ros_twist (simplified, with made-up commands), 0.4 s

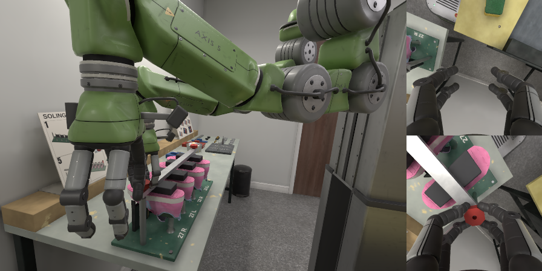R 488 226 994, 1 0 -100, -80 61 0, 12, tips 19 -14 146, 18 14 145, -18 16 145, -18 -13 145. L 386 447 1075, 0 -1 -100, -35 94 -1, 60, tips 18 38 147, 18 -38 146, -18 -38 146, -18 37 146. Base. Camera 224 638 1219, 24 -95 -18, -97 -25 5

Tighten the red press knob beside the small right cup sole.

right_twist: {linear: {x: 0.000, y: -0.001, z: -0.001}, angular: {x: -0.01, y: 0.01, z: -0.28}}
right_gripper: {position: 0.000}
right_thumb: {thumb_x: 0.000, thumb_y: 0.000, thumb_z: 0.000}
right_index: {index_x: 0.000, index_y: 0.000, index_z: 0.000}
right_middle: {middle_x: 0.000, middle_y: 0.000, middle_z: 0.000}
right_ring: {ring_x: 0.000, ring_y: 0.000, ring_z: 0.000}
left_twist: {linear: {x: 0.000, y: 0.000, z: 0.000}, angular: {x: 0.00, y: 0.00, z: 0.00}}
left_gripper: {position: 0.060}
left_thumb: {thumb_x: 0.000, thumb_y: 0.000, thumb_z: 0.000}
left_index: {index_x: 0.000, index_y: 0.000, index_z: 0.000}
left_middle: {middle_x: 0.000, middle_y: 0.000, middle_z: 0.000}
left_ring: {ring_x: 0.000, ring_y: 0.000, ring_z: 0.000}
cmd_vel: {linear: {x: 0.000, y: 0.000}, angular: {z: 0.000}}
